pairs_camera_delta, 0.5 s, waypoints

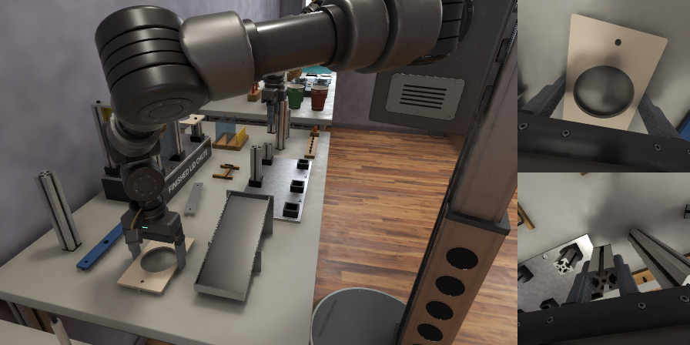R 51 -196 1117, -1 88 48, 40 -43 81, 30. L -222 192 672, 0 88 48, -97 -11 20, 99. Base. Camera 1301, 1 -88 -47

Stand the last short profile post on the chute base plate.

R: position x=+91 y=+83 z=-68 rotation rx=+0.2 ry=-7.6 rz=-4.6 grip=-30 | L: position x=+0 y=+0 z=+0 rotation rx=+0.0 ry=-0.1 rz=+0.1 grip=-10 | base forward=+0 left=+0 turn_left=+0.0
